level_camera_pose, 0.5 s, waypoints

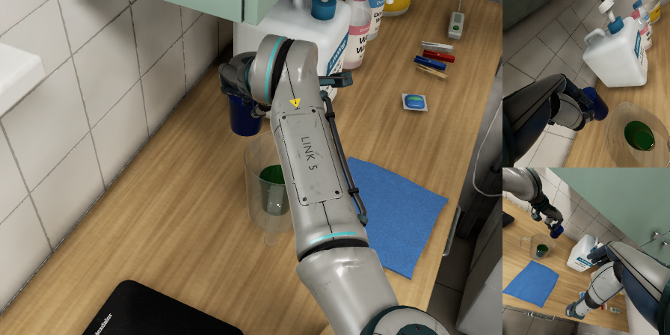R 340 381 648, 0 100 0, -81 0 59, 93, tips 15 -10 122, 21 103 119, 4 105 123, -13 105 119, -28 101 98. L 24 588 656, -5 99 16, 31 16 -94, 1, tips 15 -40 122, 23 -55 121, 6 -56 123, -8 -28 65, -17 -31 57. Camera 812, 2 74 67, 100 -3 0
R585595412500600500419500559093t500500500i500500500m500500500r500500500l500500500 L506647414495599516531516406001t500500500i500500500m500500500r500500500l500500500

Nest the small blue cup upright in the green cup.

L519646402495598517530518406000t501491496i500503499m500504498r500500499l501500501
